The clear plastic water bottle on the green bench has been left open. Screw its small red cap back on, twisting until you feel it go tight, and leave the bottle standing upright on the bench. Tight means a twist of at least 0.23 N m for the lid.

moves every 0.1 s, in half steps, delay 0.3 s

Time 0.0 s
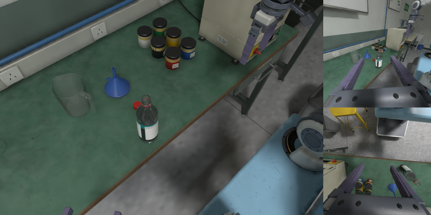C556 R568623380500600500427500432080e605544318 L474616273512520597599487491080e508550240

hold
R487504506504492503500 L501506508
R468514514511482507500 L503514520502502502500
R441526524520466513500 L503528538504504501500
R414536536529452518496 L505540554504506503500
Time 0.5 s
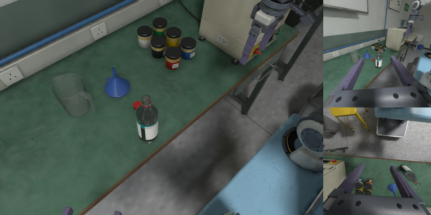C556 R568623380500600501427500431080e605544318 L474616273512520597599487491080e508550240

R393544543535442520500 L507550568504506503500
R377550547539434519500 L508554578504506503500
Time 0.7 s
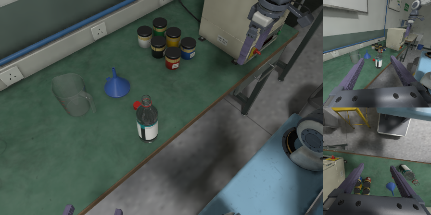C556 R563625382496600505433502426080e604544319 L474618276513519597599488490080e507551240

R371556544539430517500 L509558582504506503500
R370562540536428511497 L511560581504506503500
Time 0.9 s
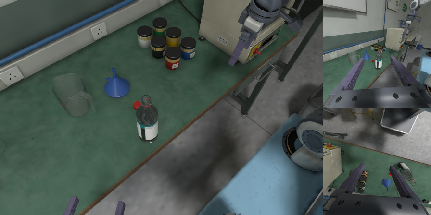C556 R555629386489598514446506416076e603544321 L474622281514518597599489488080e504552241

R373570533531430504500 L513562581502506502500
R375576529526430499500 L513562581
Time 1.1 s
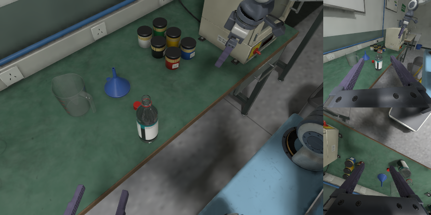C556 R544634390481596522464514408076e600544325 L475627288516516597598490486080e499554242

R380582522521432491500 L515562583500504500500
R386588519516434486496 L515562583
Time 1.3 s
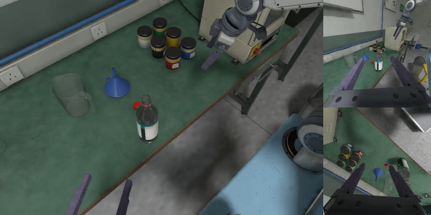C556 R533639393474593526483522404073e594545330 L476632295518515597598491483080e494556244

R391596513511434480500 L517564580498504502500
R396602508505434475500 L517564580
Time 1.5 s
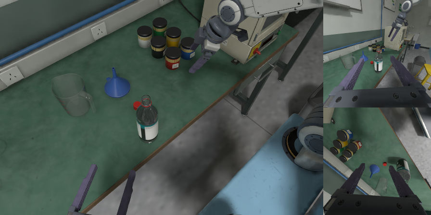C556 R523646395471592526503529404073e586547337 L477637302519515597598491482080e489559247

R404606503500436472500 L519564578496502503500
R409610500496436468497 L519564578496502503500
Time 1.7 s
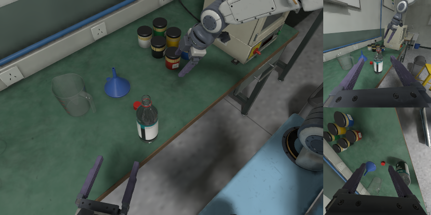C556 R513654396472593524523531408069e577551343 L479643310520515597598491481080e483562251

R417610497492440469500 L521566578496502503500
R421608494490442469500 L521566578497502504500
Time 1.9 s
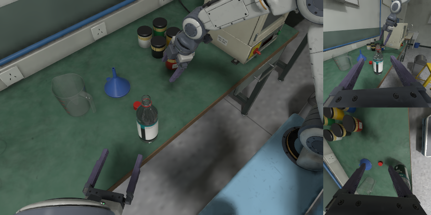C556 R504663397475595520543529415069e566557349 L480648317521516597598492480080e479566256

R428604493490446473500 L521568578495502507500
R434598491491448477497 L522566576495500509500
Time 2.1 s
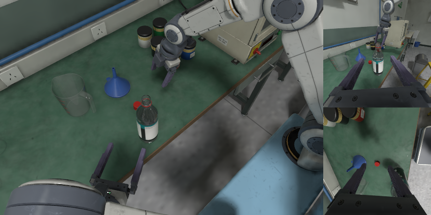C556 R497672396482597514561522424066e556566354 L482654323521517596598492480080e474570262

R442588492491454481500 L522564572495500509500
R451576492492460485500 L519560564497500508500
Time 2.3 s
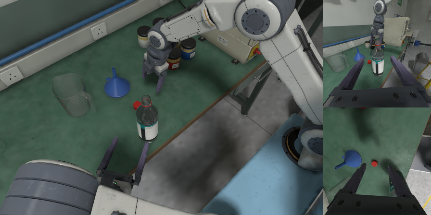C556 R490682396489599508574513435066e548576358 L484660330522518596598494479080e471575269

R461560493494470489500 L515550552497500508500
R471546496495478493500 L511538539
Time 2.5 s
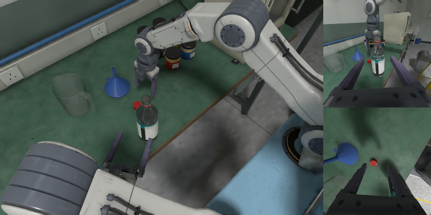C556 R485690395495600504584507446063e541587360 L486666337522520596598496479080e469579276

R481528496497486496500 L507524525499498504500
hold
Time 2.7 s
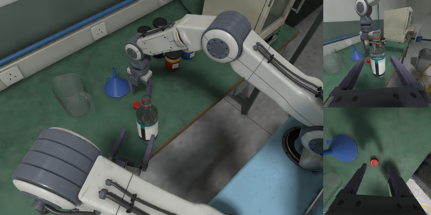C556 R482696395499600501589502455063e537595361 L487670342521521595598498479080e469584283

R496504499
hold
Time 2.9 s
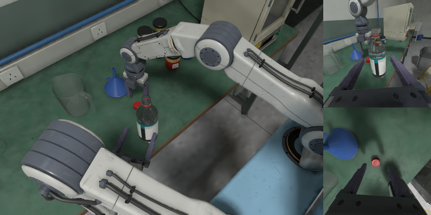C556 R480699394500600500591500459063e535600361 L488673344521522595598499479080e468586286

hold
hold
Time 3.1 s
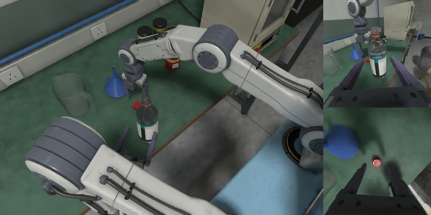C556 R479699394500600500592500460063e535601361 L488673345520522595598500479080e469586287

R500508500 L504506518
R500518500 L509512535
R500530500 L513518555
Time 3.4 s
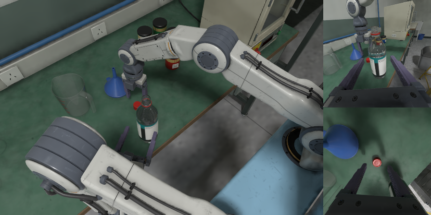C556 R479699394500600500592500460063e535601361 L488673345520522595598500479080e469586287

R498536500 L515522565
R498538498 L516522573
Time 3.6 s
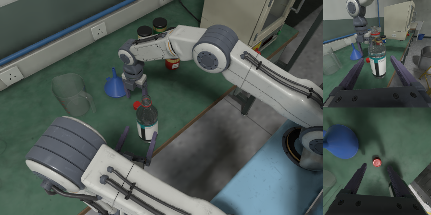C556 R479700394500600500592500460063e535602361 L488674346520522595598500479080e469587290

R500540500 L516524573
R500534500 L515522567
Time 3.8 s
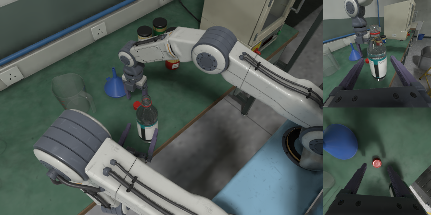C556 R479702394500600500592500460063e534604362 L489676351520522595598500479080e471589295

R500530500 L514520557
R500522500 L510514543
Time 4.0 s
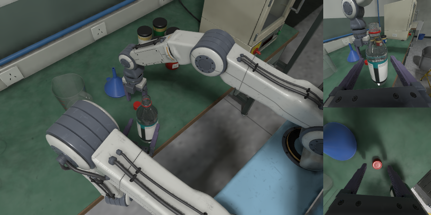C556 R479706394500600500592500460063e534606362 L491678357520522595598500479080e474591301

R502518500 L506510531
hold
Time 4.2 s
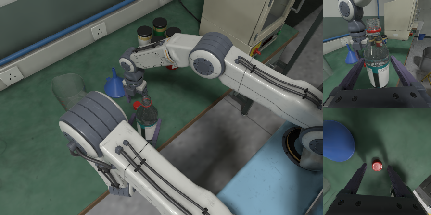C556 R479709394500600500592500460063e533608362 L492680363520522595598500479080e476593306

R500504500
hold
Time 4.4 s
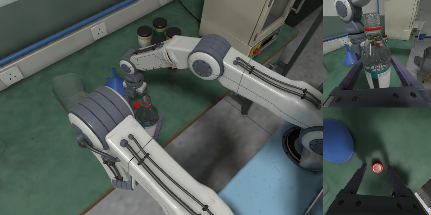C556 R479711394500600500592500460063e533609362 L493681367520522595598500479080e478593308

R500500500500498500460 L500500500500500500460
R500500500500498500460 L500500500500500500460
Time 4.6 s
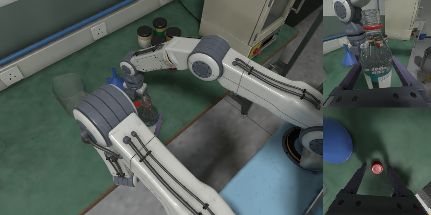C556 R479712394500600500592500460063e533610362 L493681368520522595598500479080e478594309

R500500500500500500460 L502500500500500500460
R500500500500500500466 L502500500500500500490
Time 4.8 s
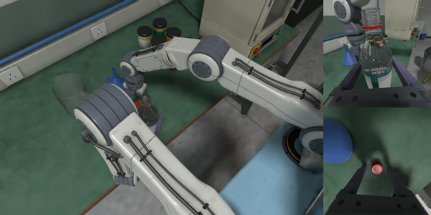C556 R479712394500600500592500460063e533610362 L493681368520522595598500479079e478594309

L502500500500502500490
L502500500500502500490
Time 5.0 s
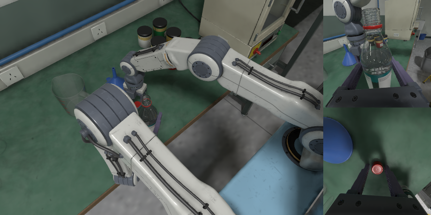C556 R479712394500600500592500461034e533610362 L493681368520522595598500479069e478594309

L500500500500500500490
L500500500500500500490
